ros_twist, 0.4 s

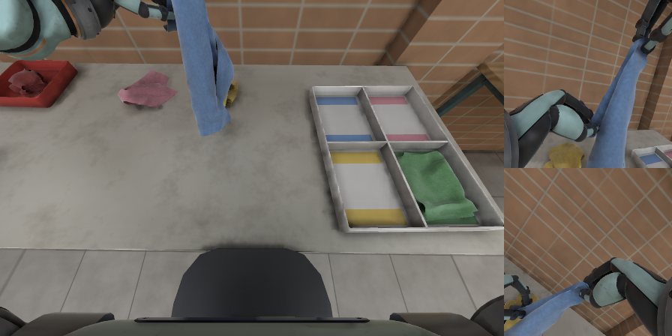R 546 85 447, 35 6 -94, 94 -8 34, 0, tips 12 38 102, 18 48 105, 4 46 104. L 559 137 312, 23 -86 -46, -96 -13 -24, 0, tips 14 -33 104, 18 -45 105, 3 -46 105. Base. Head 0 49. Camera 194 2 446, 46 0 -89, 0 -100 0

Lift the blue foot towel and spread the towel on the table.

right_twist: {linear: {x: 0.000, y: 0.000, z: 0.000}, angular: {x: 0.00, y: 0.00, z: 0.00}}
right_gripper: {position: 0.000}
right_thumb: {thumb_x: 0.000, thumb_y: 0.000, thumb_z: 0.000}
right_index: {index_x: 0.000, index_y: 0.000, index_z: 0.000}
right_middle: {middle_x: 0.000, middle_y: 0.000, middle_z: 0.000}
left_twist: {linear: {x: 0.003, y: 0.010, z: -0.026}, angular: {x: 0.00, y: 0.00, z: 0.00}}
left_gripper: {position: 0.000}
left_thumb: {thumb_x: 0.000, thumb_y: -0.003, thumb_z: 0.000}
left_index: {index_x: 0.000, index_y: 0.000, index_z: 0.000}
left_middle: {middle_x: 0.000, middle_y: 0.000, middle_z: 0.000}
cmd_vel: {linear: {x: 0.000, y: 0.000}, angular: {z: 0.000}}
head: {pan: 0.00, tilt: 0.00}
